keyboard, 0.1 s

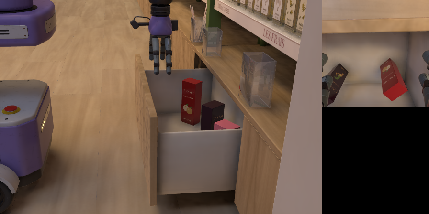R 1 351 1146, 0 100 0, -13 0 99, 126, tips 18 -74 147, 18 74 147, -18 74 147, -18 -74 147. Camera 675, 1 40 92, 100 -1 0

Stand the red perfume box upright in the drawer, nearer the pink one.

> d2 f1 w2 i1 e1 l1 x13 thumb 0 6 0 index 0 -5 0 middle 0 -5 0 ring 0 5 0
